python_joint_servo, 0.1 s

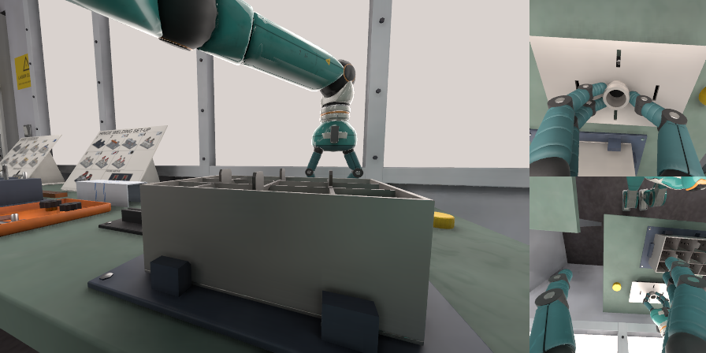R joints 6 134 68 109 -38 105 152, 318 -215 294, 0 0 -100, 0 100 0, 126, tips 0 -75 146, 12 74 147, -12 74 147. L joints 134 23 -99 52 -64 83 -43, 594 -52 53, 1 1 -100, -13 -99 -1, 26, tips 0 22 145, 12 -23 146, -12 -20 146. Torso joints 377. Base. Head 11 4. Camera 185 18 115, 98 19 -8, 19 -98 0
right.servo_j([0.097, 2.341, 1.186, 1.902, -0.665, 1.826, 2.650])
right.gripper.move(0.126)
right.move_thumb(0.000, -0.075, 0.146)
right.move_index(0.012, 0.074, 0.147)
right.move_middle(-0.012, 0.074, 0.147)
left.servo_j([2.331, 0.395, -1.727, 0.916, -1.110, 1.447, -0.755])
left.gripper.move(0.026)
left.move_thumb(0.000, 0.022, 0.145)
left.move_index(0.012, -0.023, 0.146)
left.move_middle(-0.012, -0.020, 0.146)
torso.move(0.377)
base.move(0.000, 0.000, 0.000)
head.move(0.193, 0.078)

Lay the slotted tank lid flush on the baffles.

right.servo_j([0.097, 2.340, 1.186, 1.904, -0.665, 1.825, 2.652])
left.servo_j([2.397, 0.416, -1.694, 0.901, -1.086, 1.527, -0.764])
left.gripper.move(0.011)
left.move_thumb(0.000, -0.007, 0.131)
left.move_index(0.012, 0.001, 0.137)
left.move_middle(-0.012, 0.001, 0.137)
